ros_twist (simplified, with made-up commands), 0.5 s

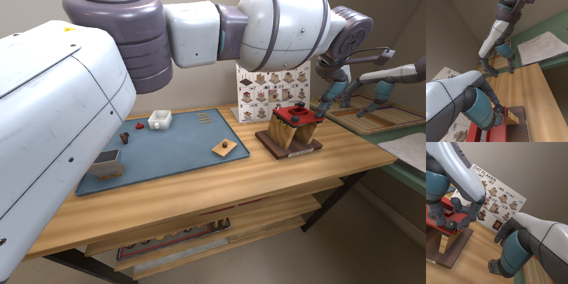R 704 -590 166, 11 5 -99, 99 11 11, 45, tips 22 25 153, 29 90 155, 6 91 154. L 690 -451 170, 0 0 -100, -56 83 0, 11, tips 21 -36 154, 23 -80 156, 8 -54 92. Camera 263 -9 400, 78 -8 -62, -11 -99 0

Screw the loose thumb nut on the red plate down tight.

right_twist: {linear: {x: 0.000, y: 0.000, z: 0.000}, angular: {x: 0.00, y: 0.00, z: 0.00}}
right_gripper: {position: 0.045}
right_thumb: {thumb_x: 0.000, thumb_y: 0.000, thumb_z: 0.000}
right_index: {index_x: 0.000, index_y: 0.000, index_z: 0.000}
right_middle: {middle_x: 0.000, middle_y: 0.000, middle_z: 0.000}
left_twist: {linear: {x: 0.000, y: 0.000, z: 0.000}, angular: {x: 0.00, y: 0.00, z: -0.01}}
left_gripper: {position: 0.000}
left_thumb: {thumb_x: 0.004, thumb_y: -0.042, thumb_z: -0.014}
left_index: {index_x: 0.007, index_y: 0.035, index_z: -0.014}
left_middle: {middle_x: 0.001, middle_y: 0.000, middle_z: -0.013}
